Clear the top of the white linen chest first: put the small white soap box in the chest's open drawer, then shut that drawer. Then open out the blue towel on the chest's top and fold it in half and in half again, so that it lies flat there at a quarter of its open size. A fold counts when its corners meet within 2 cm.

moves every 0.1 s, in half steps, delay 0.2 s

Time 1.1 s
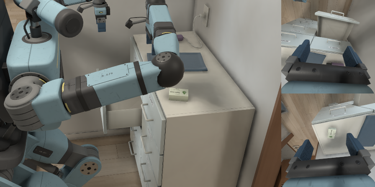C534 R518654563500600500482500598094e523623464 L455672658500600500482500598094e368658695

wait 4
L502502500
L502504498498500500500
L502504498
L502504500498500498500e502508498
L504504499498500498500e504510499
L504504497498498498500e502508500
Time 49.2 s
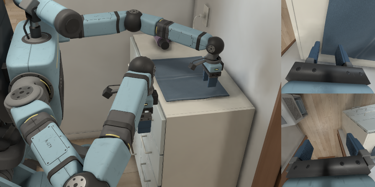C534 R505666458500600500482500598094e476642365 L577699571500600500480500598045e495648631

L392490477e475488553
L394492479e476492547
L403490479e479488538
L439494487e487492521
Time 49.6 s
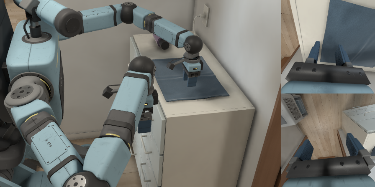C534 R505666458500600500482500598094e476642365 L553697566501600501480500598045e489645644

Le497498505
L500502498
hold
hold
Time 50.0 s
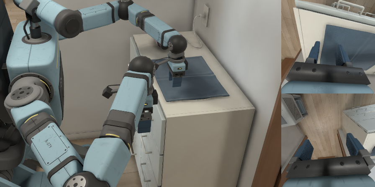C534 R505666458500600500482500598094e476643365 L543696564500600500480500598045e487643647

hold
L512540500
L522576500500502500500
L524586500
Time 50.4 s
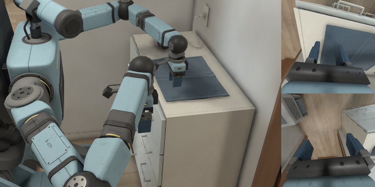C534 R505666458500600500482500598094e476643365 L543696563500600500480500598045e488645646

L520574498
L510558500
L502540502500500500490
L501520504
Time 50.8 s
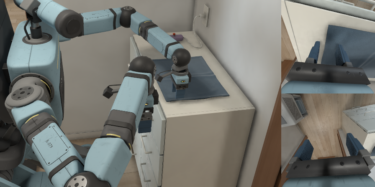C534 R505666458500600500482500598094e476643365 L548714563500600500481500598045e489655643

L499506508500500500481e497496505
Re500498500 L498504511
L498504511500500500490
L498504511500500500490
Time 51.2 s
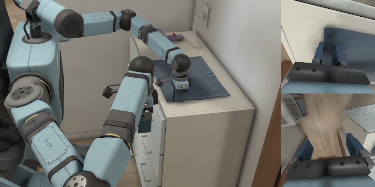C534 R505665458500600500482500598094e476642364 L548717565500600501481499598026e489655644

L497504509498500500494
L498504511
L498504513500500500494
L499504508500500500497
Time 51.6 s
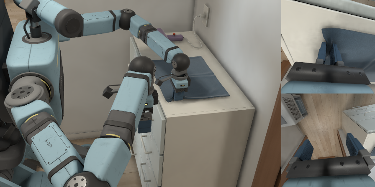C534 R505666458500600500482500598094e476642365 L547717567500600500481500598011e488656646

hold
hold
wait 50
L499498504e498492502
Re500500500 L497474517e493478516
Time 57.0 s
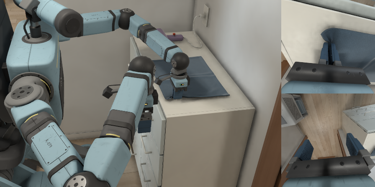C534 R505666458500600500482500598094e476642365 L547717568500600500481500598006e487656647

L494446532e487466527
L493430538
L494430536
L496462521
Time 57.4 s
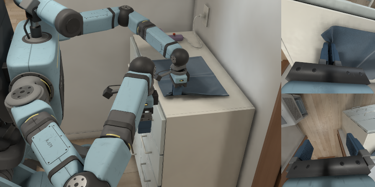C534 R505666458500600500482500598094e476642365 L546710572500600500481500598006e484649652

L499488508
hold
hold
hold
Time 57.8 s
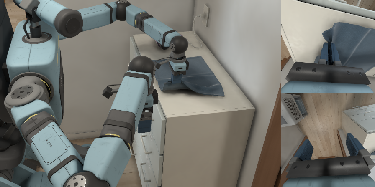C534 R505666458500600500482500598094e476642365 L545702576500600500481500598006e483647654

hold
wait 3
L493482538
L486466578
L481460595e447480565
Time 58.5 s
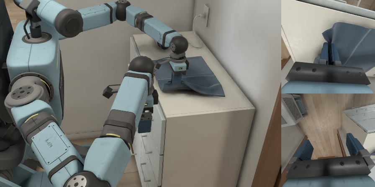C534 R505666458500600500482500598094e476642365 L545701579500600500481500598006e481647656

L482462593e448480558
L482472593e442486559
L481484597e441492555
L481500599
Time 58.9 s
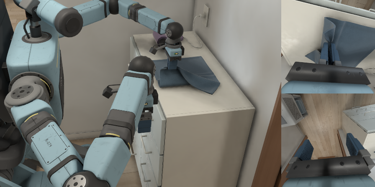C534 R505666458500600500482500598094e476642365 L541693600500600500481500598006e469643670

L481514597
L483526595
L484534592e446514538
L482536591e447508534
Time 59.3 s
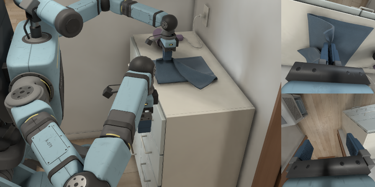C534 R505666458500600500482500598094e476642365 L537696622500600500481500598006e456645681

L482538589
L485536576
L490536559
L492534546
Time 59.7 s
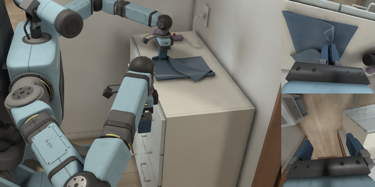C534 R505666458500600500482500598094e476643365 L533704640500600500481500598006e445648687

L493536540
L493536538
L492534536500500500539
L496520521
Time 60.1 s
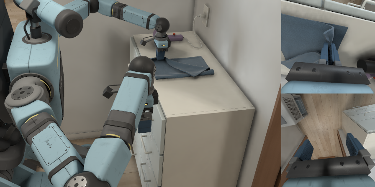C534 R505666458500600500482500598094e476643365 L531712650500600500481500598006e440652690

hold
hold
hold
hold
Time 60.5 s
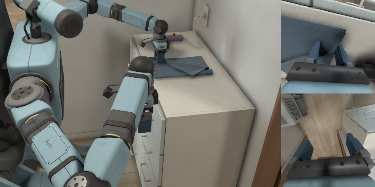C534 R505666458500600500482500598094e476643365 L531714653500600500481500598045e439653690

L501458504e496482503
L505420505500502500500e498468500
L515428493500512500500e513470494
L525458479500522500500e528488487
L535478471500530500500e537490481
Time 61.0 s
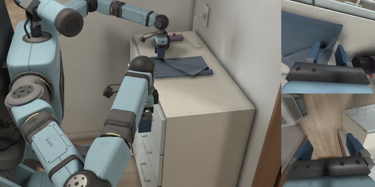C534 R505666458500600500482500598094e476642365 L531703653500600500483500599045e440648690

L537486467500532500500e543494478
L540486462500532500500e544496476
L540488460500534500500
L540492460500534500500
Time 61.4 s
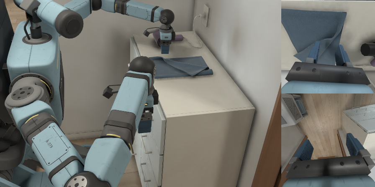C534 R505666458500600500482500598094e476642365 L539698647500600500506500600045e448646685

L542490462500532500500
L542490462502532500500
L541490460502534500500
L541490460500534498500
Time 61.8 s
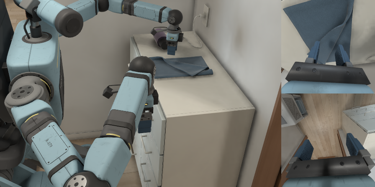C534 R505666458500600500482500598094e476642365 L548696638499600500531500595045e459646679

L540490462500532498500
L540488462500532500500e538492465
L538488465500530500500e540488462
L524494477500520500500
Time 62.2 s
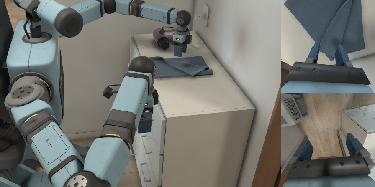C534 R505666458500600500482500598094e476642365 L557694629500600500554500584045e468645671

hold
hold
hold
L498540500500506500500
